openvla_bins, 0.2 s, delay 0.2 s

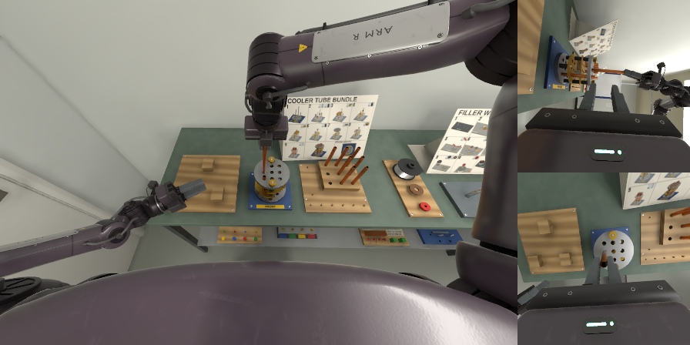R 20 -85 548, 1 34 94, 100 1 -1, 13. L -196 43 585, 88 -40 27, 0 -56 -83, 28. Base. Head 0 56. Camera 1561, 0 -56 -83

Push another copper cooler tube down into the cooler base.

128 143 151 128 128 128 18 128 128 128 128 128 128 65 128 128 128 128 128
